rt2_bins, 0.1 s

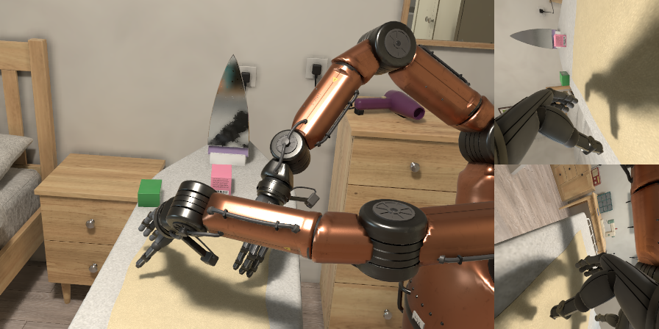R 539 106 916, 40 4 -92, 0 100 4, 76, tips 13 -5 104, 17 83 105, 3 84 105, -10 84 102. L 733 104 920, 61 -5 -79, 0 100 -7, 76, tips 13 5 104, 18 -83 105, 3 -84 105, -10 -84 102. Camera 519 978 1465, 4 -92 -38, -100 -6 5

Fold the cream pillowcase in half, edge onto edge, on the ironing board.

0 128 129 123 128 128 128 12 128 128 128 128 128 128 128 128 128 128 128 128 128 128 122 128 128 128 12 128 128 128 128 128 128 128 128 128 128 128 128
